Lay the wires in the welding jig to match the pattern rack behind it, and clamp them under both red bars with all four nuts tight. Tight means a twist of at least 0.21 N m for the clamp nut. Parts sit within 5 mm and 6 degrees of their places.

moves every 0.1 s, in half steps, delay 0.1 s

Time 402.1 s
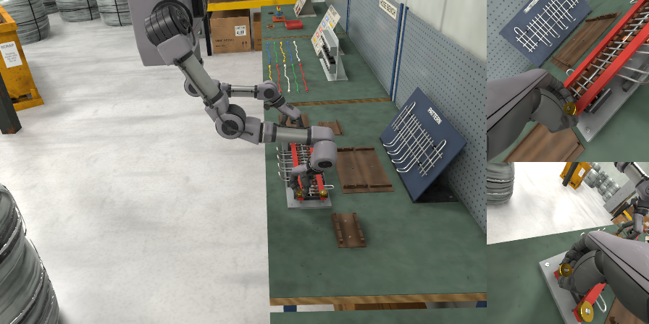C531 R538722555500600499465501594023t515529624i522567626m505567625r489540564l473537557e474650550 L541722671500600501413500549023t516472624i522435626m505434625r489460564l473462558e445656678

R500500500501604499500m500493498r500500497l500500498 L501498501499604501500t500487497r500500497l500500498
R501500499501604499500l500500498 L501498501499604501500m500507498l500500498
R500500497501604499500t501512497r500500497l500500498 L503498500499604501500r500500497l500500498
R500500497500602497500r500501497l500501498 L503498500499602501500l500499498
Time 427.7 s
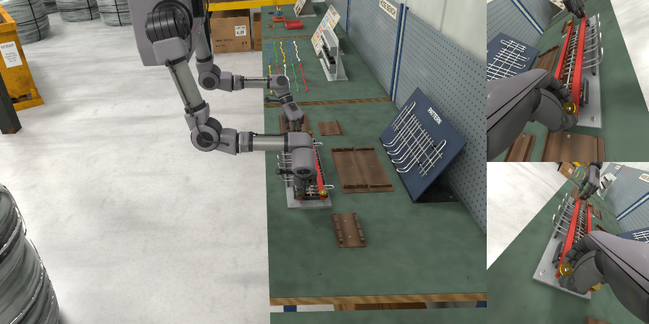C531 R537723555499600499537501593023t515530624i522568625m505567625r489540562l473538556e454655548 L541723671500600501468499595022t515472624i522435625m505435625r489460561l473463556e463653685

R500500500501604499500r500501497l500500498 L503498500499606501500
R500500500499604499500 L503498500499606501500r500499497l500499498
R501500499499602499500r500501497l500501498 L504498499500604503500
R503498500499598499500t501508498i500495499m500496499r500500499 L503498497501598501500t500490498i500506499m500505499
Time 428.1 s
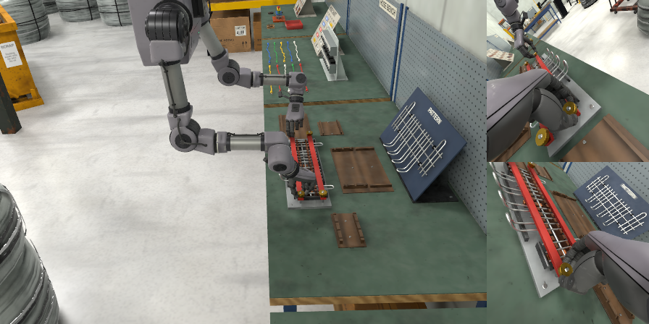C531 R537723555499600500591501541023t515530624i522568625m505566625r488541558l473538554e439656561 L541723672501600500543500590022t515472624i522435625m505435625r488459558l473462553e484647677

R503498500499558499500t500503500i500498500m500499500l500499500 L503496497501560501500t500497499i500502499m500502499r500500501l500501500
R501496499499510499500t499500500i500501500m500501500r500500502l500499501 L503496497501512501500t500501500i500500499m500499500r500501501l500501501
R502496496499462499500 L503494497501462501500i500499500
R500494497499426499500t500500499i500501500m500502500r500500501 L501492499500426500500t500501500i500499500m500499500
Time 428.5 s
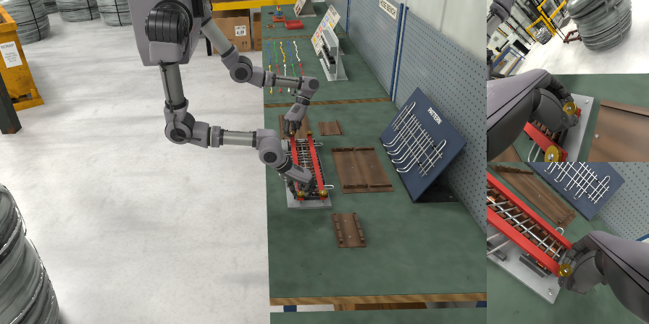C531 R537723555500600501599500512025t515528624i522568625m505567625r488541558l473537554e437656565 L542723671500600500568500573025t516474624i522434625m505434625r488460558l473463553e488646675

R501494499500406500500i500501500 L500494500500408500500m500499500
R501496501501402501500t500497500i500503500m500504500 L497498500500404500500t500503500i500498500m500497500
R500498500501402501500i500503500 L497500500499404499500t500505500i501494500m500495500r500500503l500500502
R500498500501404501500t500497500 L497500500499404499500m500495500r500500505l500500504
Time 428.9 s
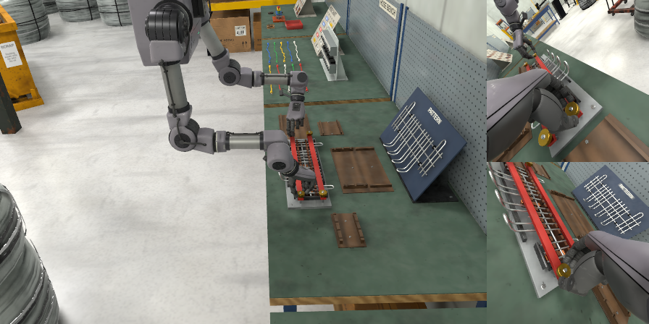C531 R538722555500600499571500570030t515526624i523571625m505570625r488541559l473537554e447656551 L542722671500600501509499600029t516476624i522432626m505432625r489460558l473463554e469652683

R500498500501404501500t500498500i500501500r500499502l500500502 L499500501499404499500t500502500i500497500r500500505l500500504
R501498499501404501500t501498500m500501500r500499505l500500504 L500500500499406499500r500500505l500500503
R500500500501404501500t500498500r500499505l500500504 L499500499499406499500l500500502
R501498501501404501500r500500505l500500503 L499500499499406499500
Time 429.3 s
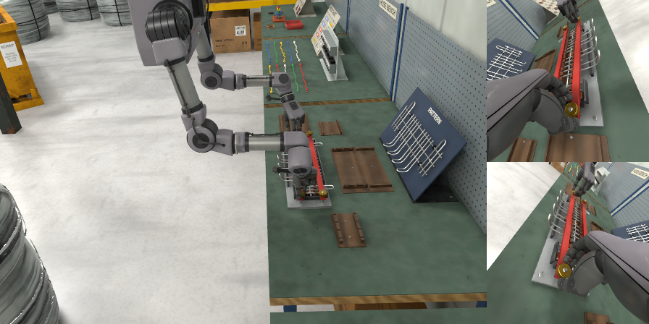C531 R538722554501600499509501600034t515523624i523572625m505572625r489540562l473537557e466652548 L542722671499600500443499582036t515479624i523427626m505428625r489460564l473463558e451655683

R500498500501406501500l500500502 L500502500500406497500r500500501
R501500501500402503500t500500501i500499500m500499500 L500502500501404499500t500498500i500503500m500501500
R499502501500404503500t500503500i500496500m500496500r500500501 L499504499501404499500t500495500i499506500m500505500
R500502503500410503500t500504500 L500506500501412499500
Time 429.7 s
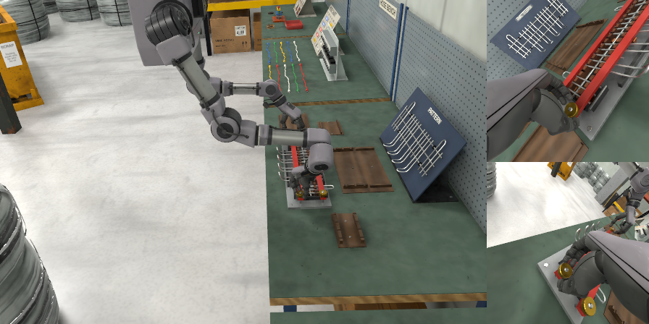C531 R538722554501600500444501583035t515522624i523572625m505572625r489540566l473537559e484645555 L541722671499600499404499527034t516478624i523429626m505428625r489460566l473463559e440656669

R500502503500438503500t500504500i500496500m500496500 L497506497501440499500t500496500i499506500m500505500
R500500503500472503500t500503500i500496500m500496500 L500502497503474497500t500496500i499506500m500505500
Rt500503500i500501500m500501500 L499502499503492500500t500501500i500501500m500505500
R500500500t500503500i500501500m500501500 Lt500499500i500503499m500501500
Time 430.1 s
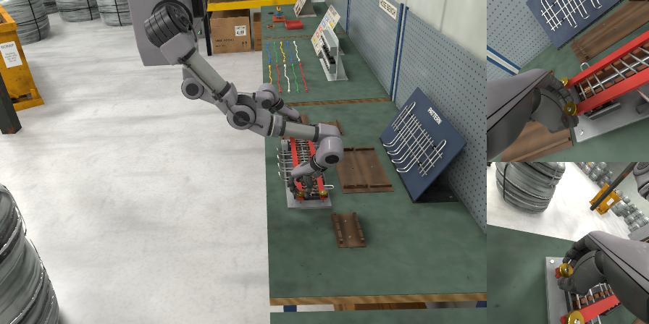C531 R538723555500600500418500557026t515526624i522568625m505567625r489540566l473537559e491641559 L542722671501600500400500491025t515474625i522434626m505434626r489460566l473463559e439656661

Ri500498500m500499500 Lt500494499i500505499m500502499
Rt501507498i500494499m500495499r500500498l500501498 Lt501488497i499507498m500504498r500500497l500500498
Rt501512497i499492498m500492498r500500497l500500497
Lt501489497i499508498m500505498r500500497l500500497
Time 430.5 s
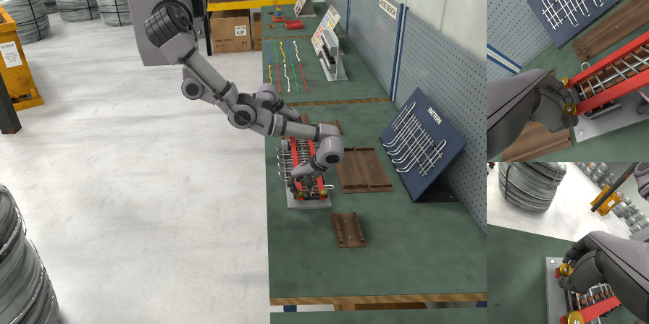C531 R538723555500600500418500557024t515528624i522568625m505567625r489540565l473538558e491640559 L542723671500600500400500491023t515473624i522435626m505434625r489460564l473463558e439656661

R499500499500510500500t501513497i499493499r500500497l500500498 L499502501500512500500m500506498r500500497
R499500499500530500500m500494498r500500497l500500498 L499502501500532500500t501489497r500500497l500500498
R499500499500558500500l500500498 L499502501500556500500t501487497i499509498m500506498l500500498
R499502499500582500500t502513497i499493498r500500497l500500498 L499502501500582500500r500499497l500500498
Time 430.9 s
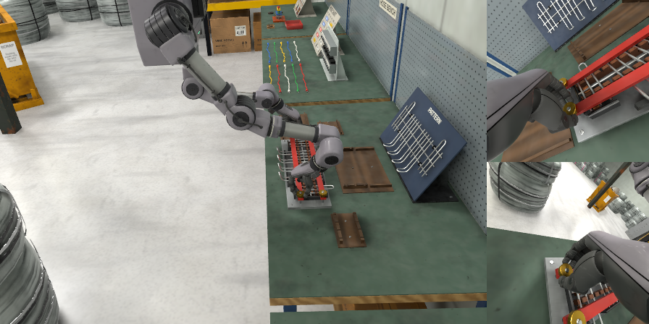C531 R538723555500600500428500569023t514529624i522567626m505566625r489540561l473538555e487643556 L541723671500600500400500507023t516473624i522435626m505435625r489460561l473463556e440656666

R499502499500598500500 L499500501500600500500l500499498
R500502500501604499500m500493498r500501497l500501498 L499502501499604501500i499509497r500499497l500499498
R499500499500606497500 L500502503499606501500r500499498l500499498
R499500499500604497500 L501500501499604501500
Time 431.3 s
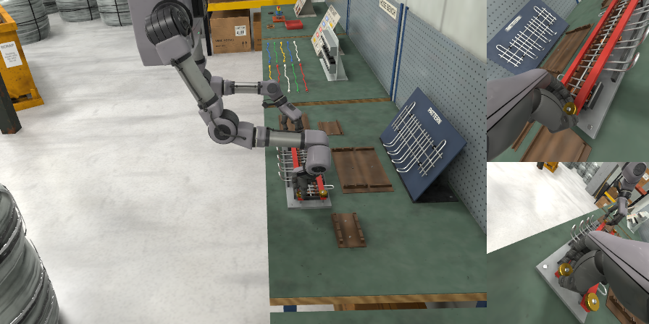C531 R538723555499600499490500600023t515529624i522567625m505566625r488541558l473538553e467652548 L541723671500600501428500570023t516473624i522436626m505435625r488459558l473462553e450655682

R500502500501604499500t502512496i499492498r500501498l500501498 L501500501499604501500
R501500499501606499500 L501500501499606501500t500486496r500499499l500499499
R501500499500606497500 L501500501499606501500
R500500500500606497500 L503500500499606501500
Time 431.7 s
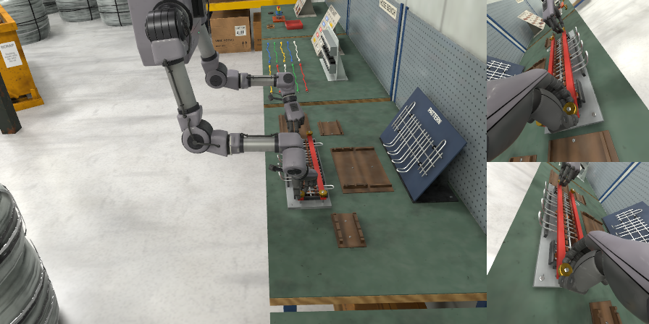C531 R537723555499600500562501578023t515529624i522567625m505566625r488542556l472539551e447656551 L541723671500600500497500600023t516473624i522436625m505435625r488458556l473461552e471652683

R500500500499602499500 L503500500500604500500
R500500500499604499500 L504500499501604501500
R500498500499580499500t502506499i500496499m500498499r500501500 L504498499501582501500t500493499i500505499m500503499
Rt501500500i500499500m500501500r500500501 Lt499500500i500501500m500499500
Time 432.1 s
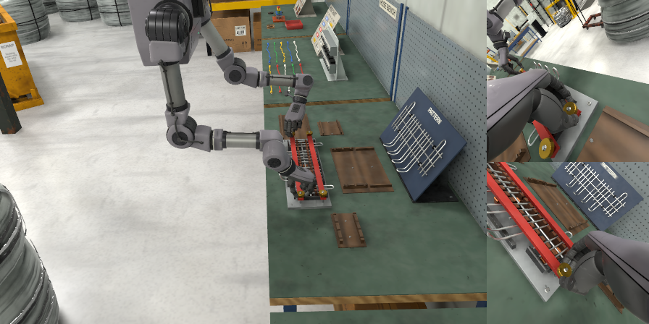C531 R537723554500600501599500515021t512529623i522567625m505563625r488542556l472539551e437656566 L542723671500600500565500576022t516473624i522435626m505436625r488457556l472461551e489645674

R500498503497486500500t502499500i500501500m500502500r500499500 L500496500501486501500t499501500i500501500
R500496500497442500500t502499500i500501500m500502500r500499500 L500494500501442501500t499501500i500500499m500498500
R500494500500416500500t501499500i500501500m500502500 L500494500500416500500t500501500i500500499m500498500
R500494500500406500500t500499500i500501500m500502500 L500496500500408500500i500499500m500498500
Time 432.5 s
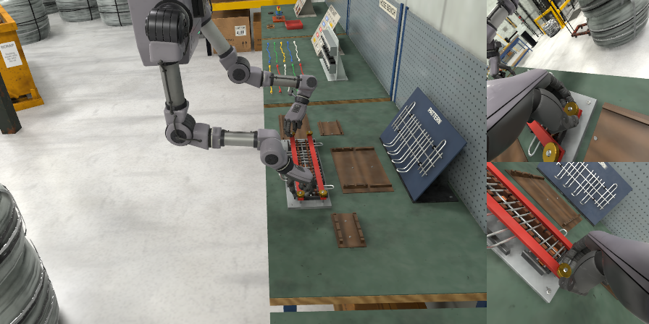C531 R538722555500600500594500534026t513527624i522569626m505566625r488541556l472539551e440656559 L542722671500600500550500587026t515475624i522434626m505434625r488457556l472461551e481649678

R500498500500404500500t500496500i500505500m500505500 L499498501500404500500t500504499i500495500m500495500r500500501
R500500500501404501500t501495500m500505500r500499505l500499504 L500498500499404499500t500504500i501493500m500495500r500502505l500501504
R500500497501406501500i500502500r500499507l500498506 L500498500499406499500t499503500i500495500r500501505
R501498499501404501500r500500507l500499507 L499500501499404499500i500498500r500501505l500501505
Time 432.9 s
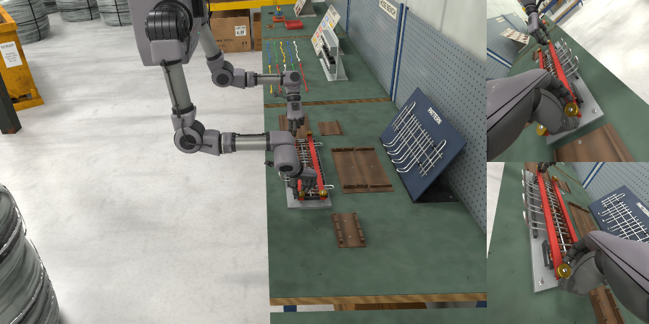C531 R537722555500600499551501586035t514523624i523573626m505571625r488541558l473539553e454655548 L541722671499600501483499599035t516479624i523428625m505429625r488459559l473461553e462654685

R501498499501404501500r500500505 L500500500499406499500m500499500r500501505l500501505
R501500499501404501500r500500503l500500503 L500500500500406497500r500501505
R501500499500406503500 L500500500500406497500
R500500500500406503500r500500501 L499502499501406499500
